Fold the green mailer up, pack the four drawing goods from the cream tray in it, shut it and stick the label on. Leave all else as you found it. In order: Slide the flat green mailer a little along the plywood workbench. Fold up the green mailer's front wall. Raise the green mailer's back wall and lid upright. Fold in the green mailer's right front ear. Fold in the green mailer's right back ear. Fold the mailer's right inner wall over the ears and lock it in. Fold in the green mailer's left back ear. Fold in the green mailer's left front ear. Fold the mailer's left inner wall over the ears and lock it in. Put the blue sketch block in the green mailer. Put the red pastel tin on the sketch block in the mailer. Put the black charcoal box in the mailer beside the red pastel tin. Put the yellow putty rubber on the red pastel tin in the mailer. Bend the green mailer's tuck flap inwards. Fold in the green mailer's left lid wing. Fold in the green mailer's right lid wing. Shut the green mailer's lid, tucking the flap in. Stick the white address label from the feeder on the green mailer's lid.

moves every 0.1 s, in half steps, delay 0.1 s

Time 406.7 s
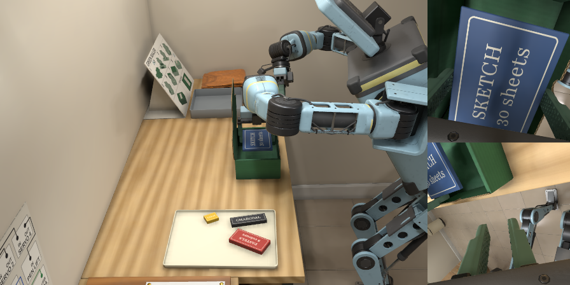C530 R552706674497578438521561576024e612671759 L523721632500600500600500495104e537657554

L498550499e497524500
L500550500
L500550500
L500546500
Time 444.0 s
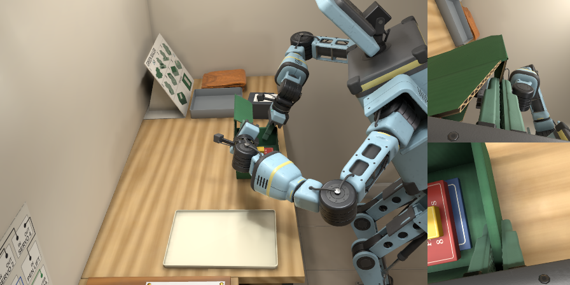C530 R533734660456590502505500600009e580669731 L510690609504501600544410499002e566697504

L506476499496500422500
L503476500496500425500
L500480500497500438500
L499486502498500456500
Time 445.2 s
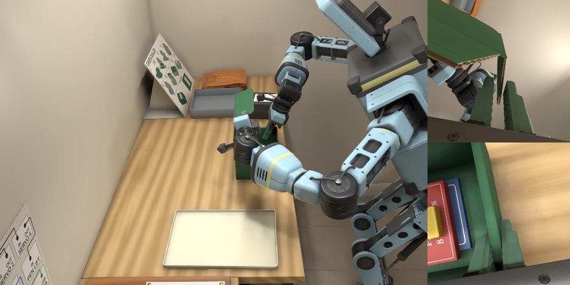C530 R533734660456590502505500600009e579668731 L511684609504500600474403501014e566689501

L500500490
L499500474
L494506448499500502500
L485514426497502508500
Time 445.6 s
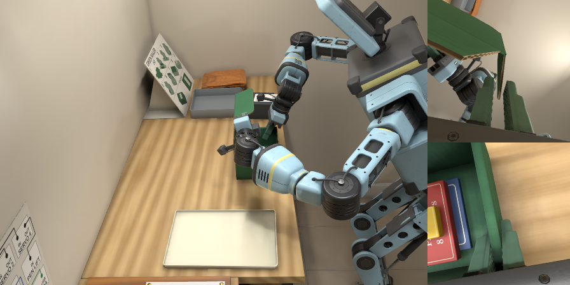C530 R533734660456590502505500600009e579668731 L511684605504500600474403501014e567689500

L467538418496502519500
L452562424492502531500
L445578436490502533500
L446584455488502529500e482516521
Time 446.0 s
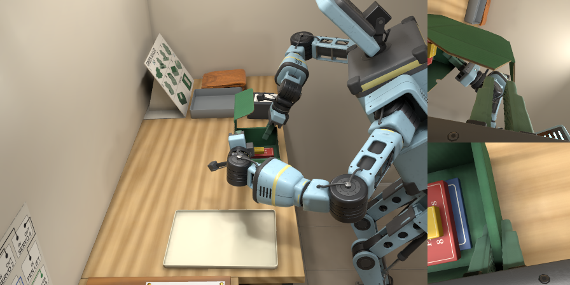C530 R533734660456590502505500600009e579668731 L504694588505506600491401506014e571689497

L453594490484502518500
L462594524481500508500
L485566554486500502500
L509530562
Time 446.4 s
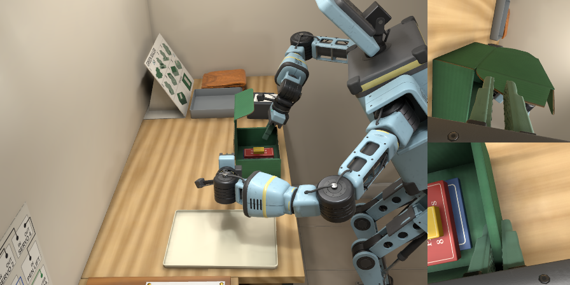C530 R533734660456590502505500600009e579668731 L495713588505517598502402517014e565694504

L534508545
L549504522
L560500510501498498500
L566498515
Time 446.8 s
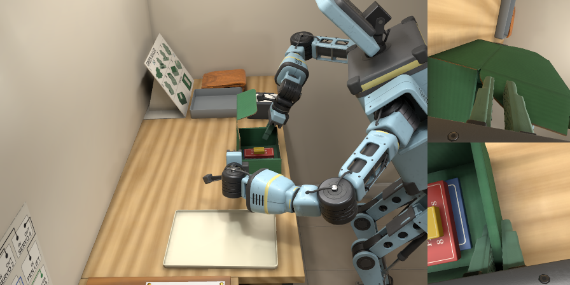C530 R533734660456590502504500600009e579668731 L503715596505519598502402518014e566696504

L562496531506496499500
L547492550508492499500
L522484561511486498500
L495476566513480500500
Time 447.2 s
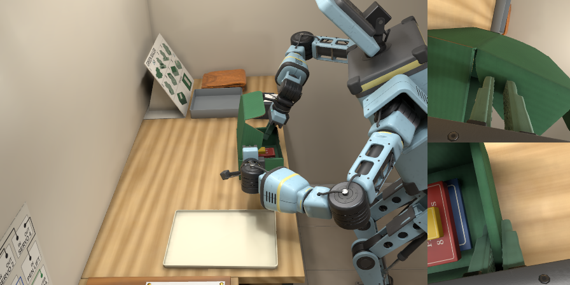C530 R533734660456590500503501600009e580669732 L514714604499514599500401514014e572695498

L470480563510480500500
L455484556506482502500
L452492541
L458496529502496501500
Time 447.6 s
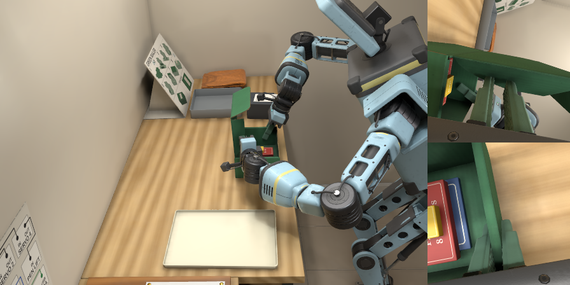C530 R533734660456590502506500600009e580669732 L507710616485508599499400508014e568699503

L473500512
L488500503
hold
L498500499
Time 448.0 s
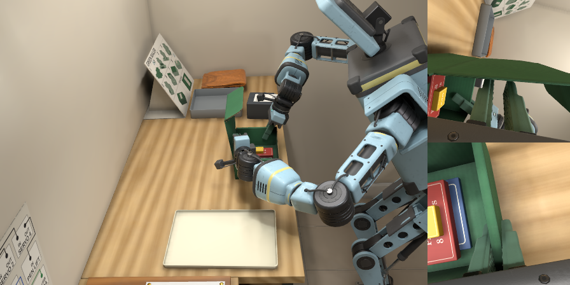C530 R533734660456590503506500600009e579669731 L503710618484508598499400508014e565700507

L510502493
L525502484498502499500
L544504468498506499500
L555508454498512499500
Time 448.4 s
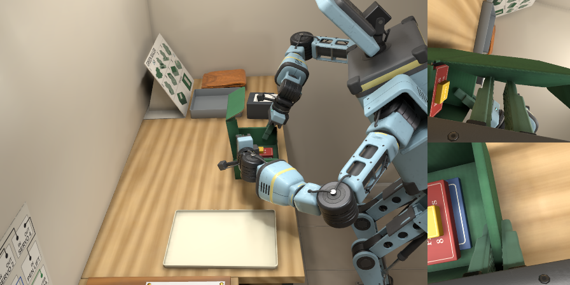C530 R533734660456590503506500600009e579669731 L507710615485509599499400509014e567700505

L549512454497514500500
L533510462497512500500e522480474
L517506480498508499500
L505502494
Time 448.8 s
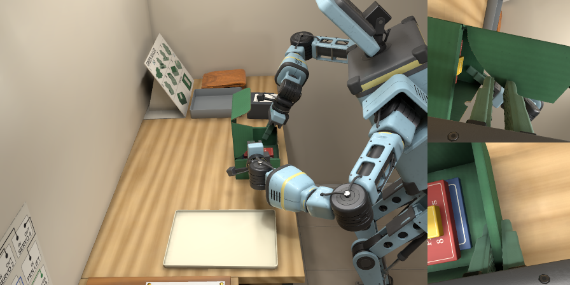C530 R533734660456590503506500600009e579668731 L516712606493510599500401510014e574696498

hold
hold
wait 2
L510498490483500510516
L522498481466502519500
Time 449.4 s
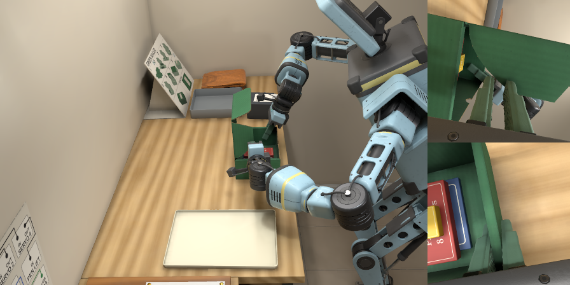C530 R533734660456590503506500600009e579668731 L516712606494510599499401510014e574696497

L530494473454502525500
L535494466446502529500
L530498470442500527500
L519508484444494521500
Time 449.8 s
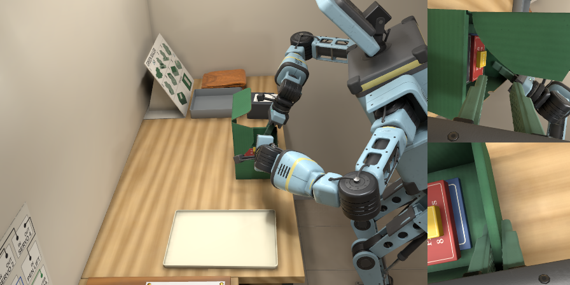C530 R533734660456590503506500600009e579668731 L522711601491540591517410541030e577682491

L512514497450490517500
L510516503448486516500
L507520508439480514500e433488550
L503522512434474515500e406482579
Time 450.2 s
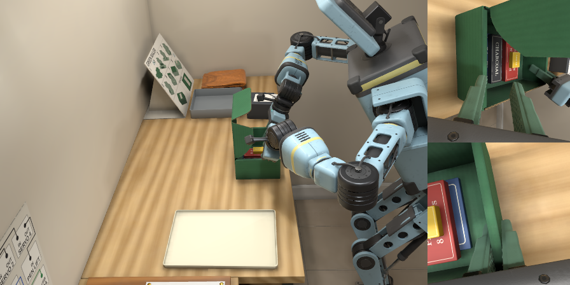C530 R533734660456590503506500600009e579668731 L526713599479571568524437574030e573676493

L502522514430470517500e390476607
L505522514428470519500e388476636
L503528510445478516500e420488617
L502544507466486509500e455506581
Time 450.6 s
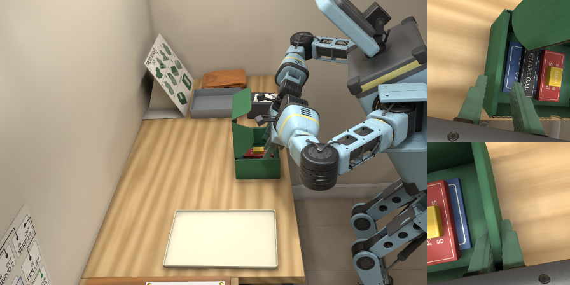C530 R533734660456590503506500600009e579669731 L528717602460590519511484598030e551672514

L502560501483492502500
L502566501
L500558500498500499500
L500542500
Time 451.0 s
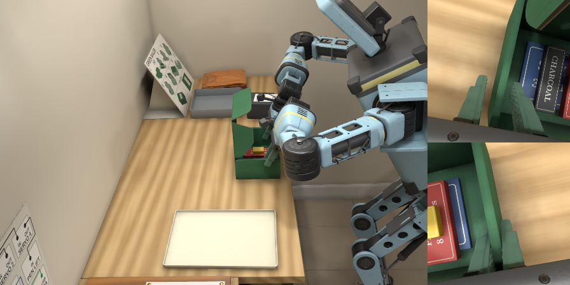C530 R533734660456590503506500600009e579668731 L528728603456590502504500600030e545676525

L500522500
hold
hold
R500500500500500500500
hold
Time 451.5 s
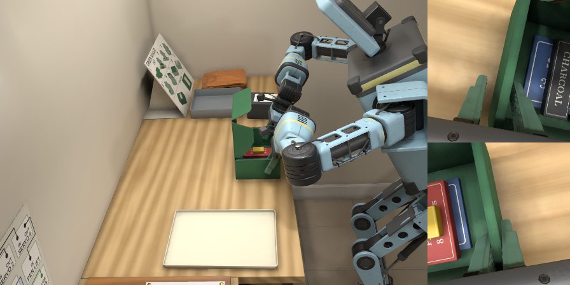C530 R533734660456590503506500600009e579668731 L528734603456590502504500600030e546679525

L500500500
hold
R500500500500500500513 L500500500500500500470
hold
hold
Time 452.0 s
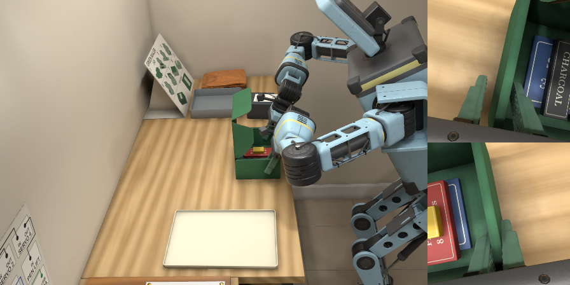C530 R533734660456590502506500600014e579668731 L528734603456590502504500600027e546679525

hold
hold
hold
R508486499500498500500 L500504500
R518468499 L500506500
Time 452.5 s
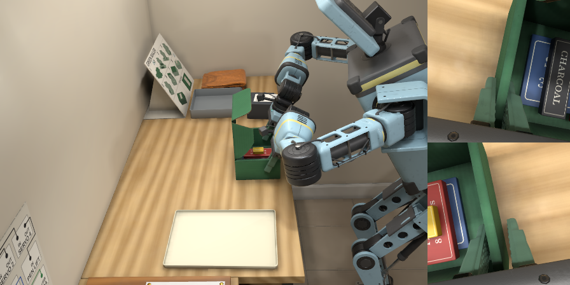C530 R533734660456590502506500600022e579668731 L528734603456590502505500600009e546679525

R526442499 L500508500
R526426502495502496500 L500510500
R506444515474504488500
R483474530453506480500
